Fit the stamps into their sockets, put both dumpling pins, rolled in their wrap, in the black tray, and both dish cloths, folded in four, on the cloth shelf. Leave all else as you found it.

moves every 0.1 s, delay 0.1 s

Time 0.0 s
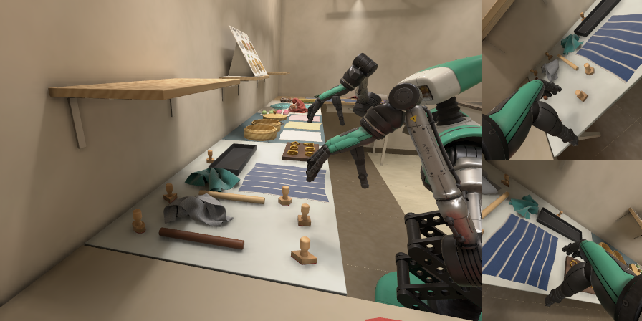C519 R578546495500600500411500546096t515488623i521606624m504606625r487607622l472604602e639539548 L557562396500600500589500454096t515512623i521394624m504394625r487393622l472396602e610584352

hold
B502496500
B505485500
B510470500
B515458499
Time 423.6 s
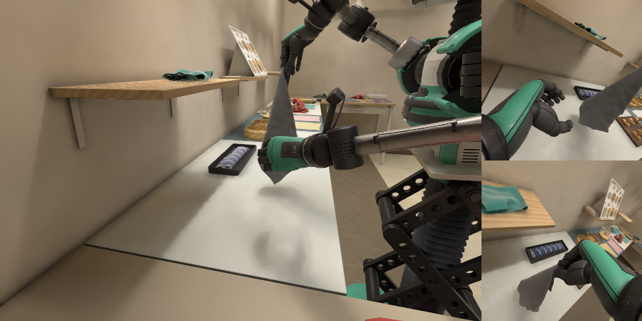C519 R534501465480598502461490592000t516540625i520550626m504547625r488547622l472549609e602462511 L527550408515546587598504481047t515484625i521422625m504422625r487422621l473420609e602502308

R502499503500512500500e504487487 L505504503502497499500
R501499503499511500500e503489487 L505504503502497498500
R500499502499511500500e503489486 L505504502502497499500
R500499502499512500500e503490484 L505504502501497499500
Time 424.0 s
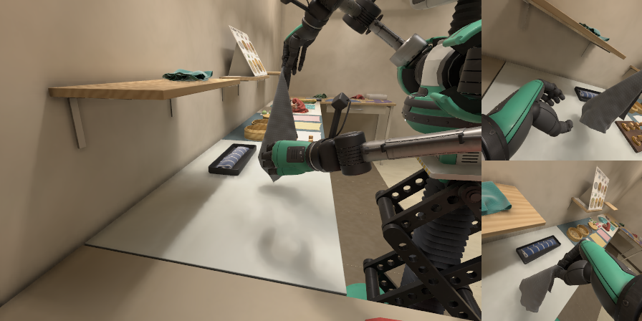C519 R535501466480598505478490597000t516540625i520550626m504547625r488547622l472549609e603457506 L529552409511543589599503486047t515484625i521422625m504422625r487422621l473420609e604505307

R501499502499512500500e503490483 L505503503501497499500
R500500502500512499500e503491483 L505504503502498499500
R500499502500512500500e501492483 L504502503502498499500
R500500501499511500500e501494485 L504502503502497499500
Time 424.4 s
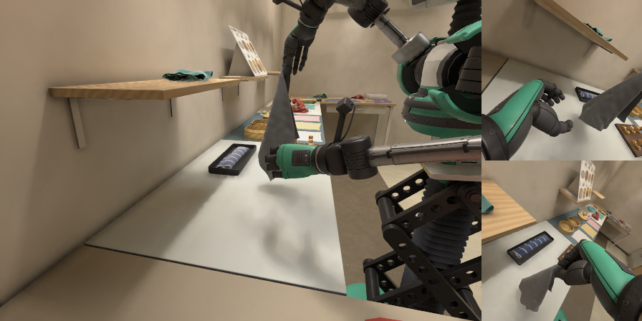C519 R535501468482598508496491600000t516540625i520550626m504547625r488547622l472549609e605452499 L531554410508541591599502490047t515484625i521422625m504422625r487422621l473420609e606508307

R500500501499510500500 L505503503502497499500
R500500502499509500500 L504502502
R501500501500508500500 L503502501501499499500
R500500501500505500500
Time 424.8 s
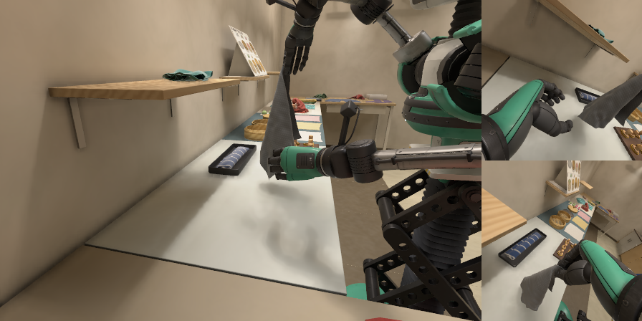C519 R535501468483598509511493599000t516540625i520551626m504547625r488547622l472549609e604451494 L532555411506539592600501494047t515484625i521422625m504422625r487422621l473420609e608511307

R500500500500503500500 L501501501501499500500
Re497504502
hold
hold
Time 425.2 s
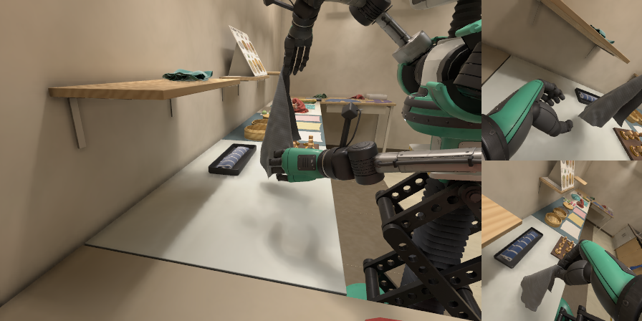C519 R535501468484598510517493598000t516540625i520551626m504547625r488547622l472549609e603453493 L533555412505537593600500495047t515484625i521422625m504422625r487422621l473420609e609513307

hold
hold
hold
hold
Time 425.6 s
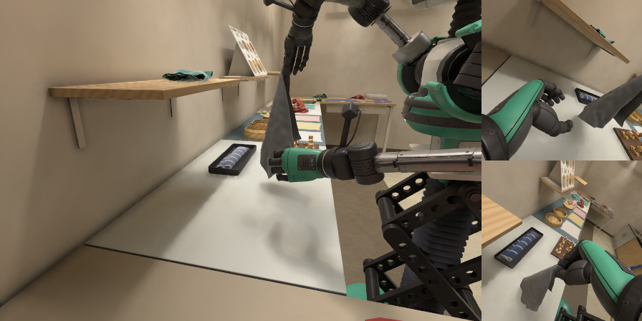C519 R535501468484598510517493598000t516540625i520551626m504547625r488547622l472549609e603453493 L533555412505537593600500495047t515484625i521422625m504422625r487422621l473420609e609513307

hold
hold
hold
hold
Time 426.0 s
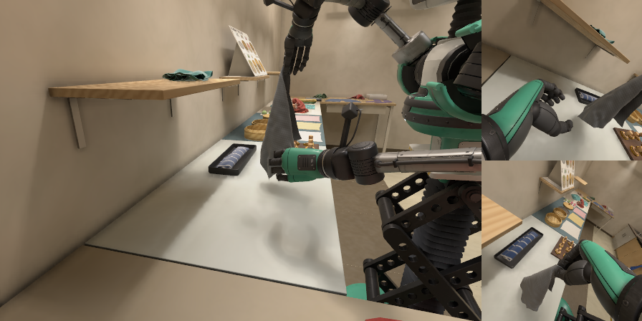C519 R535501468484598510517493598000t516540625i520551626m504547625r488547622l472549609e603453493 L533555412505537593600500495047t515484625i521422625m504422625r487422621l473420609e609513307

hold
hold
hold
hold
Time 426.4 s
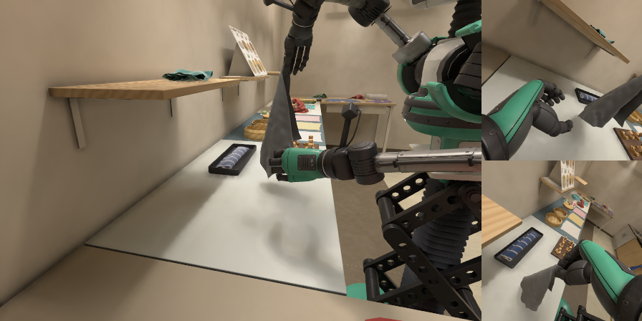C519 R535501468484598510517493598000t516540625i520551626m504547625r488547622l472549609e603453493 L533555412505537593600500495047t515484625i521422625m504422625r487422621l473420609e609513307

hold
hold
hold
hold
hold
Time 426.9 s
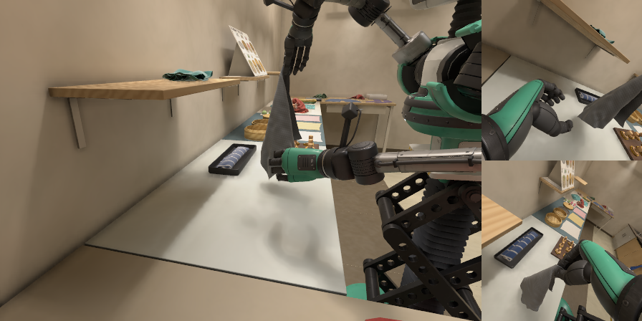C519 R535501468484598510517493598000t516540625i520551626m504547625r488547622l472549609e603453493 L533555412505537593600500495047t515484625i521422625m504422625r487422621l473420609e609513307

hold
hold
hold
hold
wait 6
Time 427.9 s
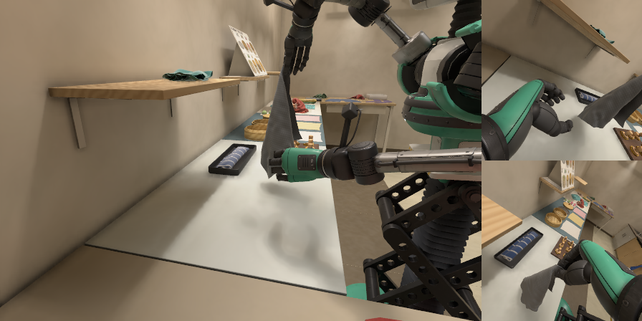C519 R535501468484598510517493598000t516540625i520551626m504547625r488547622l472549609e603453493 L533555412505537593600500495047t515484625i521422625m504422625r487422621l473420609e609513307

hold
hold
hold
hold
hold
